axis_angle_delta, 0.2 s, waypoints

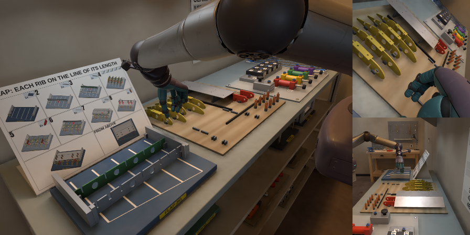R 579 115 115, 0 1 -100, 19 -98 -1, 31, tips 15 24 124, 24 70 125, 7 70 125, -10 40 66, -21 39 60. Base. Camera 76 590 444, 63 -62 -46, -72 -69 -7

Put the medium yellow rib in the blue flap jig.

position: 1.1 -6.4 0.1; rotation: -0.12 -0.08 -0.99 3.8; gripper: 2.8; thumb: 0.0 0.2 0.0; index: 0.0 -0.2 0.0; middle: 0.0 -0.1 0.0; ring: 0.0 0.0 -0.1; little: 0.0 0.0 0.0
base: 0.0 0.0 0.0
